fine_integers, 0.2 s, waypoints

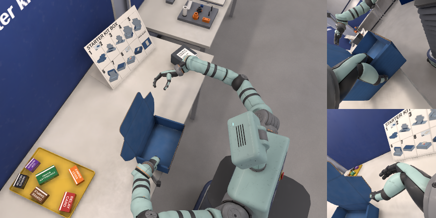R 642 -238 980, -3 96 -28, 97 -4 -25, 50, tips 13 8 105, 18 71 105, 4 71 105. L 483 107 828, 0 -3 -100, -8 100 -3, 3, tips 11 -31 104, 14 -47 105, 2 -47 105. Base. Camera 243 487 2137, 24 -45 -86, -88 -47 0
64239,-23811,97956,-15323,-12137,-8715,5026,1259,773,10459,1764,7058,10527,352,7061,10544,48300,10690,82836,1253,-31376,545,350,1128,-3063,10430,1448,-4689,10504,164,-4657,10531,0,0,0

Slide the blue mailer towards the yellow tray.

64321,-23763,97964,-15332,-12119,-8692,5015,1272,780,10461,1818,7073,10529,391,7053,10573,48388,10774,82770,1259,-31360,561,0,1228,-5363,9430,1664,-3275,9874,364,-3657,9931,3078,4020,-806
